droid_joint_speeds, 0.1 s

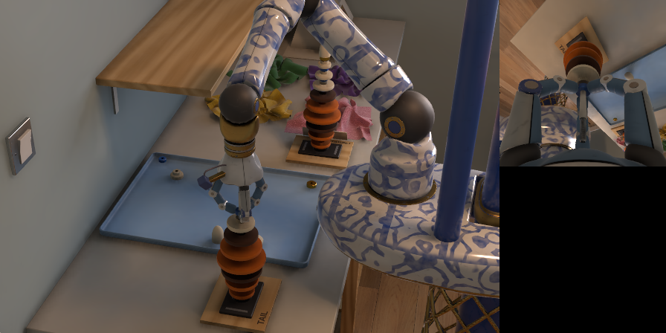R joints 20 48 84 119 -53 67 149, 341 256 240, 0 0 -100, 50 -87 0, 16, tips 0 -16 132, 15 8 132, -13 7 131. Torso joints 575. Base. Camera -99 1492 1184, 27 -80 -54, -95 -32 -1

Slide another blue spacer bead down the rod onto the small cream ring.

[0.00, 0.00, 0.00, 0.00, 0.00, 0.00, 0.00, 0.99, 0.000, 0.000, 0.000, 0.000, 0.000, 0.000, 0.000, 0.000, 0.000, 0.000, 0.000, 0.000, 0.00]
